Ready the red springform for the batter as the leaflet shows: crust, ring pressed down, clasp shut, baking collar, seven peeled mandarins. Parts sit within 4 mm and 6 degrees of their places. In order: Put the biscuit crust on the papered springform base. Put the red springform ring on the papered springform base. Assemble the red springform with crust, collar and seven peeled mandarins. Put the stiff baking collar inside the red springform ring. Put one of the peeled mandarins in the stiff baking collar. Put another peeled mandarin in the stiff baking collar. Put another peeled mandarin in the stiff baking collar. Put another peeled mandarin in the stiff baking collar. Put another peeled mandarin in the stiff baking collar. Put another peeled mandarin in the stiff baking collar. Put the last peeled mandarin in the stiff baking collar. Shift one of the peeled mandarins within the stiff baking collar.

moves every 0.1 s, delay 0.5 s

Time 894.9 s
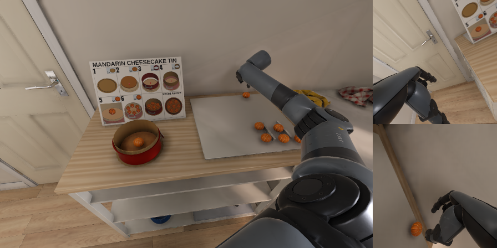C543 R589600441542587526464490593025t517518623i526575625m506543575r487540566e592569317 L360592298498600501547502412066t517511623i528400625m506456575r487460567e383553184 E472543

R499501500
hold
hold
hold
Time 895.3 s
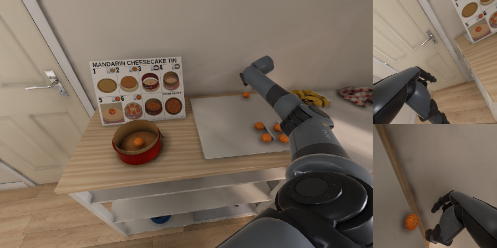C543 R598606447545585527465489593025t517518623i526575625m506543575r487540566e586570320 L360592298498600501547501412066t517511623i528400625m506456575r487460567e383553184 E472543

R500509500t500494500i501506500
R500520500t500491500i501509500
R500525499
R500525499
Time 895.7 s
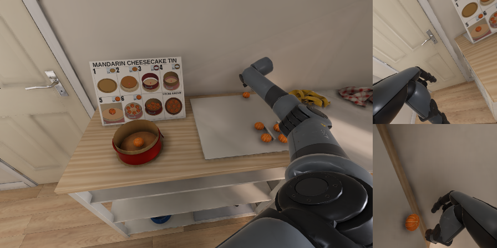C543 R597607447545585528465489593025t517518623i526575625m506543575r487540566e585570321 L360592298498600501547501412066t517511623i528400625m506456575r487460567e383553184 E472543

R501519500
R501512500
R500506500
R500504500
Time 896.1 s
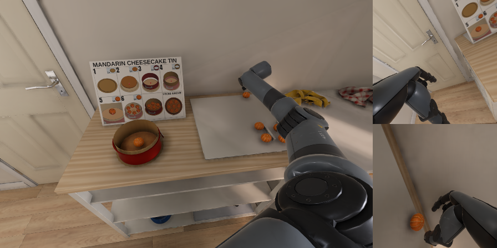C543 R597612447545585528465489593034t517512623i527581625m506543575r487540566e584572321 L360592298498600501547502412066t517511623i528400625m506456575r487460567e383553184 E472543

hold
R500500500
hold
hold
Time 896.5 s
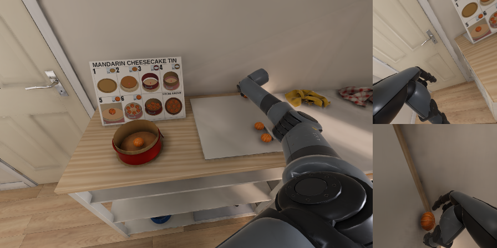C543 R597620447545585528465489593038t517509623i527584625m506543575r487540566e582575321 L360592298498600501547501412066t517511623i528400625m506456575r487460567e383553184 E472543

Rt500507500i499494500
Rt500513500i499489500
Rt500513500i499488500
Rt500510500i499489500
Rt500502500i500498500
Ri500495499m500500499
